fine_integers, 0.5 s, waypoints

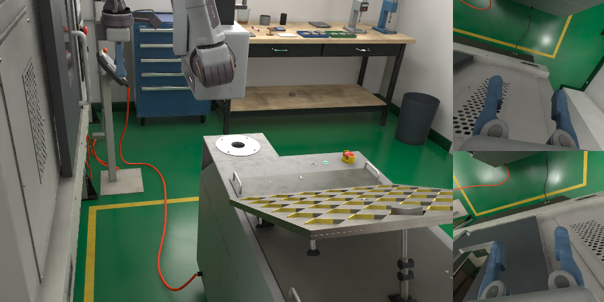R 312 -1 1453, 0 0 -100, 0 100 0, 72. L 297 368 1435, 0 0 -100, 0 100 0, 72. Base. Camera 307 1334 1738, -24 -85 -47, -97 24 6
31217,-94,145307,-2,-31406,-10,7200,29741,36784,143484,-1,31414,1,7200,0,0,0

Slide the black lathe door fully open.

34938,-14641,130968,275,-31954,-105,7200,29746,36770,143472,0,31416,0,7200,0,-1,0
